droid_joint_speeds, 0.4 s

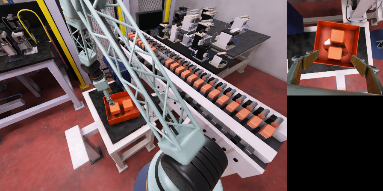R joints -6 49 112 -24 24 -47, 731 20 817, -3 -17 -98, -97 25 -1, 140. Torso joints 155. Base. Camera 43 165 1582, 54 -38 -75, -57 -82 0

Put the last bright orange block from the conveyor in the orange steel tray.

[0.00, -0.03, 0.01, 0.02, 0.02, -0.02, 0.21, 0.000, 0.000, 0.000, 0.000]
